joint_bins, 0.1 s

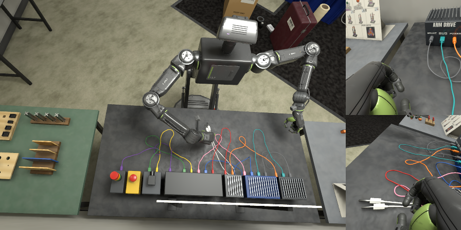R joints 78 40 -90 95 118 -61 -33, 403 -63 79, -36 5 -93, 13 99 1, 5, tips 18 33 106, 18 62 108, 6 43 74, -10 41 66, -21 39 60. L joints 74 110 -90 128 54 -41 83, 367 452 116, 24 -30 -92, -78 -63 0, 5, tips 18 -32 107, 18 -61 108, 7 -44 74, -10 -40 66, -22 -39 60. Torso joints 408. Base. Camera 790 -334 1258, -40 5 -92, -1 100 6

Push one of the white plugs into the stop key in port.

127 117 127 118 130 116 111 12 128 128 128 128 128 128 128 128 128 128 128 128 128 128 128 128 128 128 128 128 128 128 14 128 128 128 128 128 128 128 128 128 128 128 128 128 128 128 128 128 128 128
